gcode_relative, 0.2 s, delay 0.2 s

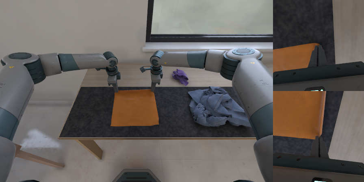R 684 -117 44, 4 0 -100, 100 1 4, 2. L 674 144 44, 3 0 -100, 100 0 3, 2. Base. Head 0 49. Camera 136 0 656, 65 0 -76, 0 -100 0

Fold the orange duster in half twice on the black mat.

T1 G91 G1 X-19.6 Y-0.9 Z17.9 A0.1 B-1.4 C-0.2 S0.0
T2 G91 G1 X-19.0 Y-0.4 Z18.0 A0.2 B-1.5 C0.0 S0.0
